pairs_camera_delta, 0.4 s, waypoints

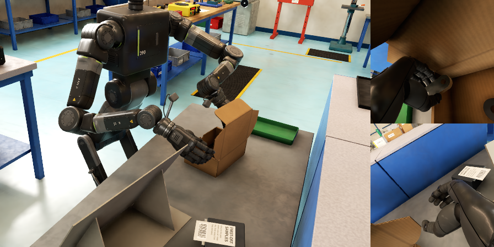R 75 84 1139, 76 36 53, 35 46 -82, 42, tips 15 18 124, 21 75 125, 4 75 125, -13 75 122, -28 78 109. L 201 30 1427, 7 84 53, -95 -10 28, 25, tips 15 -26 124, 21 -66 125, 4 -66 125, -13 -65 122, -27 -62 109. Base. Camera 776, 8 -88 -46

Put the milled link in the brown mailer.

R: position x=+0 y=+0 z=+1 rotation rx=-0.1 ry=+0.0 rz=+0.0 grip=+1 thumb thumb_x=+0 thumb_y=+0 thumb_z=+0 index index_x=+0 index_y=+1 index_z=+0 middle middle_x=+0 middle_y=+0 middle_z=+0 ring ring_x=+0 ring_y=+0 ring_z=+0 little little_x=+0 little_y=+0 little_z=+0 | L: position x=-35 y=+74 z=+4 rotation rx=-5.1 ry=+5.2 rz=+11.5 grip=-15 thumb thumb_x=+0 thumb_y=-30 thumb_z=-11 index index_x=-1 index_y=+17 index_z=-6 middle middle_x=+1 middle_y=+9 middle_z=-3 ring ring_x=+0 ring_y=+4 ring_z=-1 little little_x=+0 little_y=+0 little_z=+0 | base forward=+0 left=+0 turn_left=+0.0
